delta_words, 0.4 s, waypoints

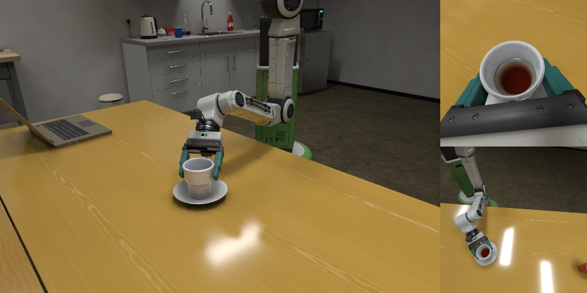R -68 411 797, -16 58 -80, -98 0 19, 82. Camera 1202, -1 39 92, 100 3 0

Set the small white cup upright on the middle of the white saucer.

R down 1 open 12
